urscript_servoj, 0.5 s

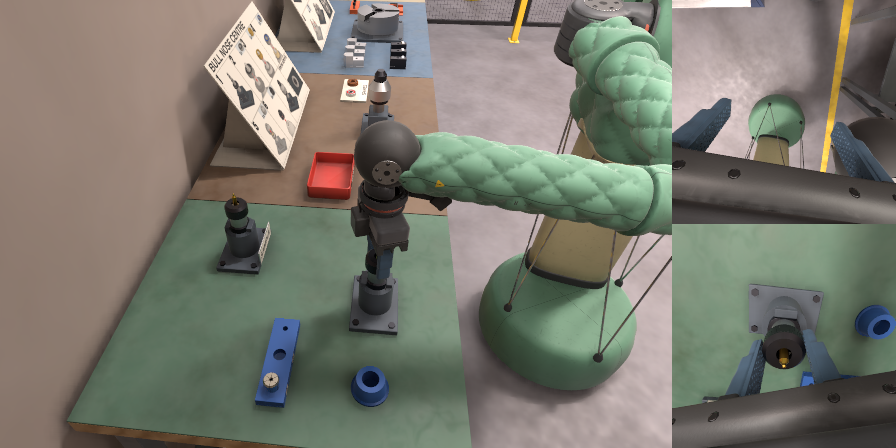R joints 86 -23 79 98 93 100 -18, 759 -532 123, 0 0 -100, 84 55 0, 41. L joints 105 39 -84 116 -73 99 -101, 636 78 278, 0 0 -100, 0 -100 0, 110. Torso joints 618. Camera 1250 -420 677, -68 -26 -69, -35 94 -1
servoj([1.4963, -0.3954, 1.3804, 1.7133, 1.6289, 1.7391, -0.3142]) # right
rq_move(159) # right
servoj([1.8340, 0.6783, -1.4611, 2.0308, -1.2706, 1.7217, -1.7554]) # left
rq_move(0) # left
set_torso([0.618])

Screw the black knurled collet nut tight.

servoj([1.5049, -0.3975, 1.3931, 1.7143, 1.6204, 1.7270, 0.5843]) # right
rq_move(182) # right
